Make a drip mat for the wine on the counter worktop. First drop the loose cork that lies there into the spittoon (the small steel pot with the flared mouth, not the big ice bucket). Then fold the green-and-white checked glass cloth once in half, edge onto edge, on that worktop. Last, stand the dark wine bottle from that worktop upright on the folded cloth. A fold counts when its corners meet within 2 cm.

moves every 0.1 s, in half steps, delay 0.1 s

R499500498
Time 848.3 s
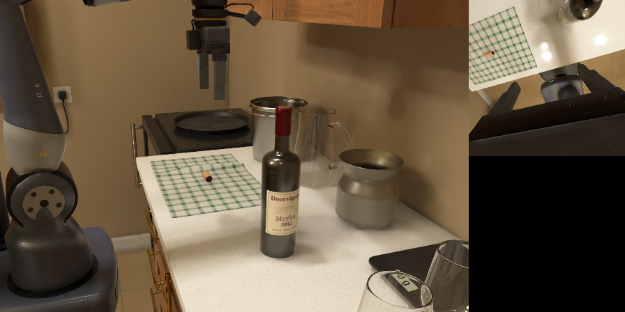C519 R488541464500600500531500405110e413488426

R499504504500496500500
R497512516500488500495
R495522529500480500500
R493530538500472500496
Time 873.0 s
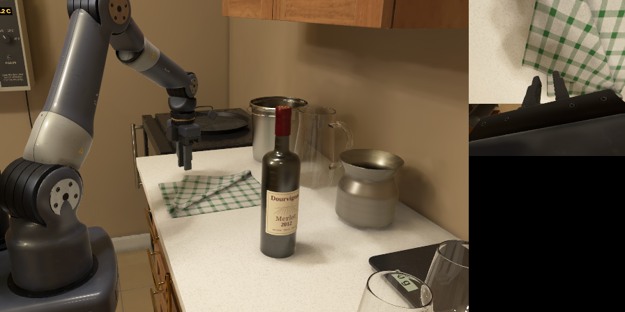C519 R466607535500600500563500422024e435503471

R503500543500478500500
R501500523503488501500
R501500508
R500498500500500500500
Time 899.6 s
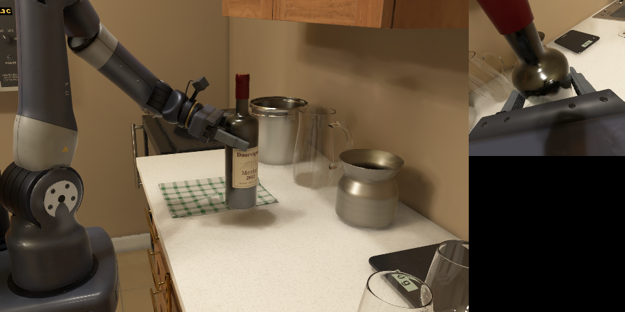C519 R507571482592538487487500401075e421489439

R456494584501474497500
R454494584500476500500
R454496584500476500500
R455498582499476498500
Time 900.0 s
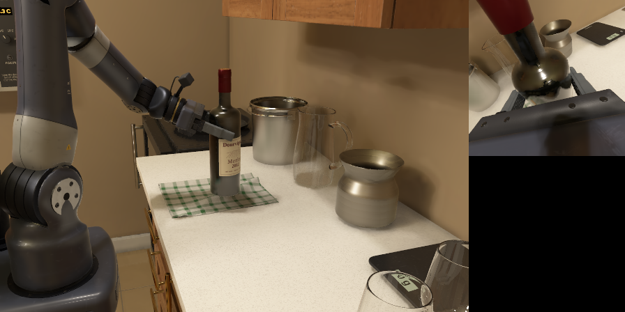C519 R497571500593538504505500400075e420490442

R458502577499478498500
R465512562500482500500
R477524539500488500500
R488530516500494500500
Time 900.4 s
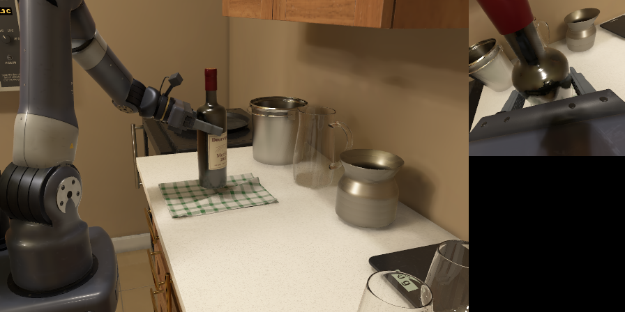C519 R490574514591537516517500402075e420491449

R495528504
R497514499
hold
hold
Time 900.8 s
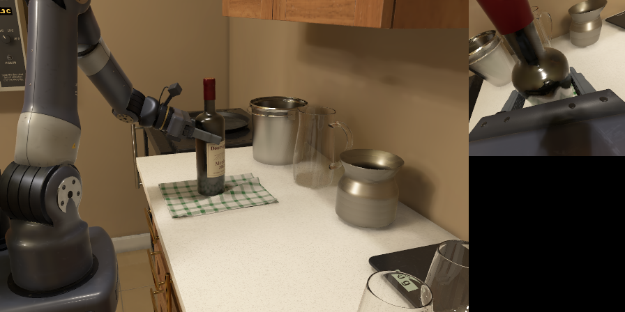C519 R489579514591538517518500402075e421492452

hold
hold
R497498499
R499502498
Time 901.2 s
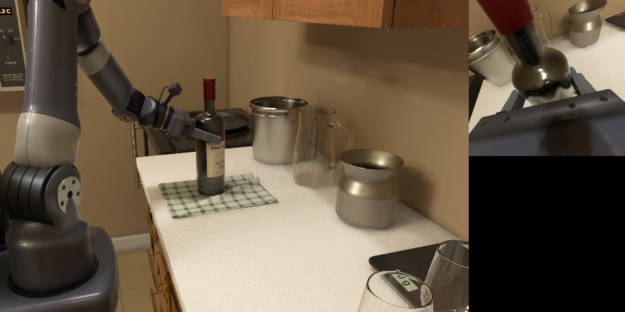C519 R489579515591538517518500402075e421492453

R499504498
R499506496
R497506497
R499494496
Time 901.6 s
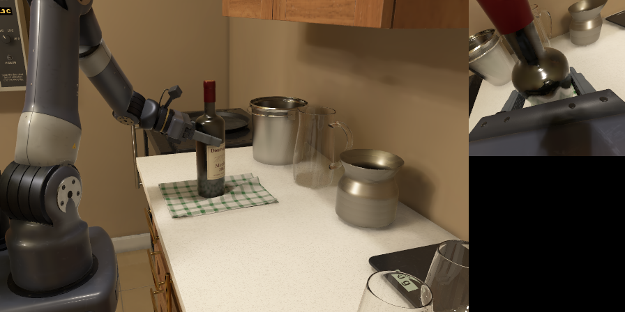C519 R489580515591537517518500402075e421493454

R499494498
hold
hold
hold
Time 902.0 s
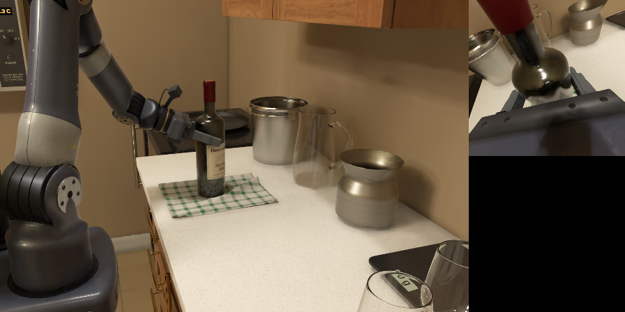C519 R489580515591538517518500402075e421493454

hold
R499498496500500500535
hold
hold
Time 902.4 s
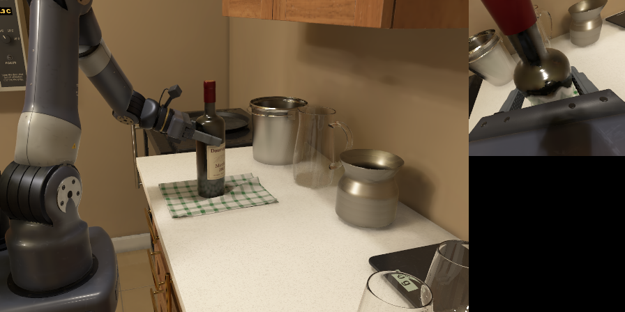C519 R489580515591537517518500402085e421493454

R499502498
hold
hold
R497498497
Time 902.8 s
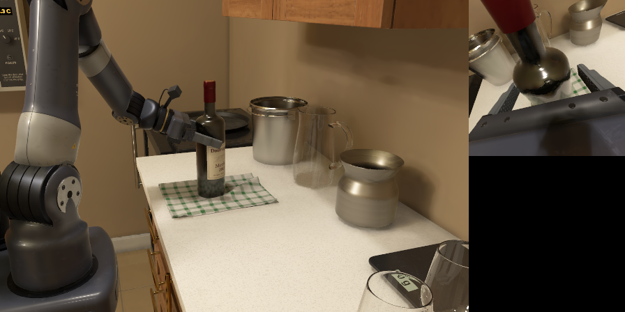C519 R489580515591538517518500402110e421493454

R481494494
R461490490
R441482486
R426476484
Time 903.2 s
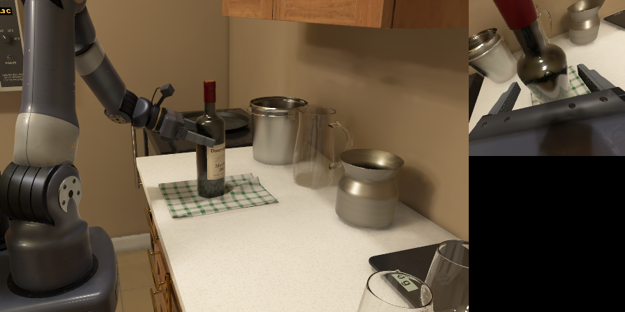C519 R481578513591538517518500402110e418491450

R417468483
R416464481
R423460483
R434462486
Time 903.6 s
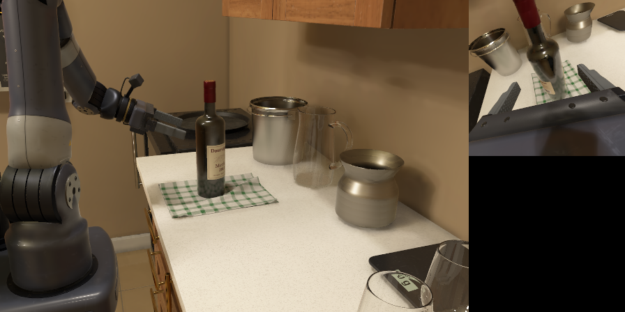C519 R464571510591538517518500402110e412489440

R453472490
R470482493500500500500
R488490495
hold
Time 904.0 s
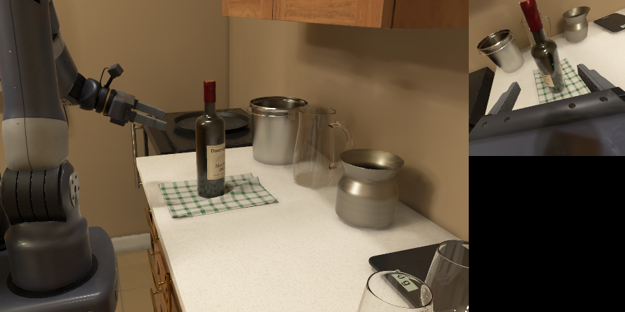C519 R456567508591538517519500402110e411488436

hold
hold
hold
hold
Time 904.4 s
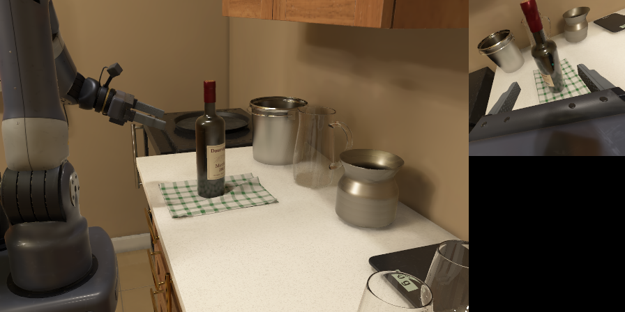C519 R456567508591538517519500402110e411488436

hold
hold
hold
hold
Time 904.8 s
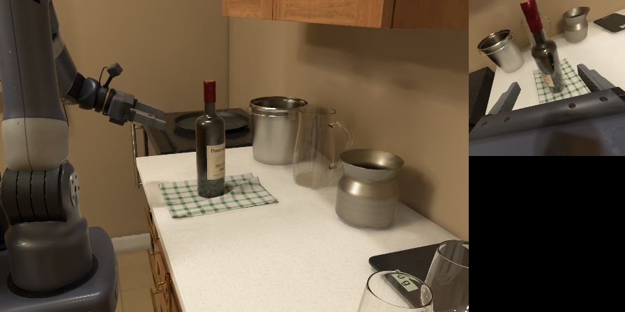C519 R456567508591538517519500402110e411488436

done
